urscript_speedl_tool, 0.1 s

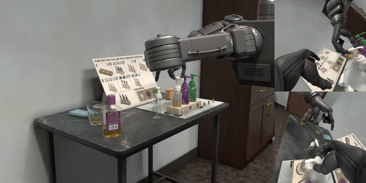R 192 208 1353, 1 100 -2, -99 1 -16, 24, tips 13 20 104, 21 56 106, 4 57 105, -8 35 47, -18 35 43. L 82 175 1279, -7 77 64, 8 64 -76, 48, tips 12 2 104, 13 -80 105, 5 -36 62, -9 -34 55, -18 -33 48. Base. Camera 397, 0 20 98, 100 1 0

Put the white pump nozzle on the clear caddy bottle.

speedl(in_tool([0.000, 0.000, 0.000, 0.00, 0.00, 0.00]), a=5) # right
rq_move(99) # right
set_thumb([0.000, -0.018, 0.000]) # right
set_index([-0.001, 0.019, 0.009]) # right
set_middle([0.000, 0.022, 0.000]) # right
set_ring([0.000, -0.003, 0.035]) # right
set_little([0.000, 0.000, 0.000]) # right
speedl(in_tool([0.000, 0.000, 0.000, 0.00, 0.00, 0.00]), a=5) # left
rq_move(103) # left
set_thumb([0.000, 0.000, 0.000]) # left
set_index([0.000, 0.000, 0.000]) # left
set_middle([0.000, 0.000, 0.000]) # left
set_ring([0.000, 0.000, 0.000]) # left
set_little([0.008, 0.001, 0.009]) # left
set_base([0.000, 0.000, 0.00])
